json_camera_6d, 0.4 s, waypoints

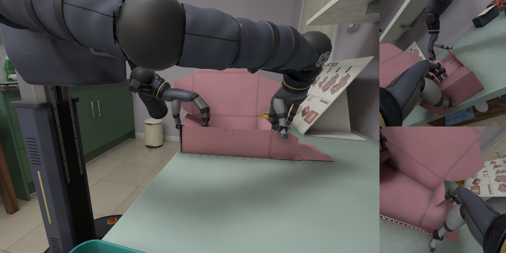R 241 11 528, -1 96 27, 22 -26 94, 96, tips 14 -32 110, 21 95 126, 4 100 126, -13 96 122, -28 96 107. L 21 -6 571, 41 90 16, -89 35 31, 59, tips 18 4 124, 28 -69 122, 7 -70 127, -14 -70 123, -28 -83 109. Base. Camera 1011, 1 -96 -27
{"right": {"position": [0.241, 0.011, 0.528], "rotation": [-0.976, -0.070, 0.206, 0.217, -0.256, 0.942], "gripper": 0.096, "thumb": [0.014, -0.032, 0.110], "index": [0.021, 0.095, 0.126], "middle": [0.004, 0.100, 0.126], "ring": [-0.013, 0.096, 0.122], "little": [-0.028, 0.096, 0.107]}, "left": {"position": [0.021, -0.006, 0.571], "rotation": [-0.222, 0.263, -0.939, -0.885, 0.349, 0.307], "gripper": 0.059, "thumb": [0.018, 0.004, 0.124], "index": [0.028, -0.069, 0.122], "middle": [0.007, -0.070, 0.127], "ring": [-0.014, -0.070, 0.123], "little": [-0.028, -0.083, 0.109]}, "base": [0.000, 0.000, 0.000]}

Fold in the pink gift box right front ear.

{"right": {"position": [0.241, 0.012, 0.528], "rotation": [-0.976, -0.070, 0.207, 0.218, -0.261, 0.940], "gripper": 0.096, "thumb": [0.015, -0.030, 0.111], "index": [0.021, 0.095, 0.126], "middle": [0.004, 0.100, 0.126], "ring": [-0.013, 0.096, 0.122], "little": [-0.028, 0.096, 0.107]}, "left": {"position": [0.019, -0.007, 0.570], "rotation": [-0.222, 0.263, -0.939, -0.886, 0.349, 0.307], "gripper": 0.037, "thumb": [0.020, -0.004, 0.124], "index": [0.028, -0.069, 0.123], "middle": [0.005, -0.059, 0.125], "ring": [-0.014, -0.070, 0.123], "little": [-0.028, -0.082, 0.109]}, "base": [0.000, 0.000, 0.000]}
